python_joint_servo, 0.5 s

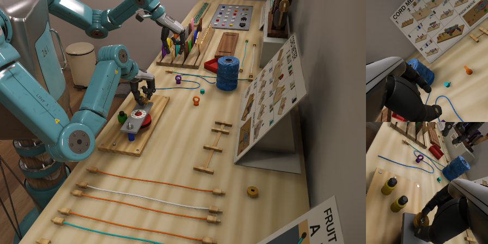R joints 31 14 -52 119 16 -86 25, 401 2 84, 0 0 -100, 81 58 0, 12, tips 12 27 125, 17 66 125, 7 44 70. L joints 46 30 -30 109 36 -89 22, 536 180 175, 0 0 -100, -95 30 0, 17, tips 15 -25 124, 15 -69 126, 7 -44 74. Torso joints 326. Base. Camera 376 -909 643, 14 79 -59, 98 -18 -1
right.servo_j([0.548, 0.253, -0.904, 2.071, 0.271, -1.509, 0.441])
right.gripper.move(0.012)
right.move_thumb(0.012, 0.027, 0.125)
right.move_index(0.017, 0.066, 0.125)
right.move_middle(0.007, 0.044, 0.070)
left.servo_j([0.796, 0.518, -0.530, 1.896, 0.627, -1.554, 0.377])
left.gripper.move(0.017)
left.move_thumb(0.015, -0.025, 0.124)
left.move_index(0.015, -0.069, 0.126)
left.move_middle(0.007, -0.044, 0.074)
torso.move(0.326)
base.move(0.000, 0.000, 0.000)

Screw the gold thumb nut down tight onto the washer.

right.servo_j([0.547, 0.252, -0.904, 2.071, 0.270, -1.509, 0.443])
right.gripper.move(0.019)
right.move_thumb(0.012, 0.023, 0.125)
right.move_index(0.019, 0.070, 0.125)
right.move_middle(0.007, 0.044, 0.069)
left.gripper.move(0.016)
left.move_thumb(0.016, -0.025, 0.124)
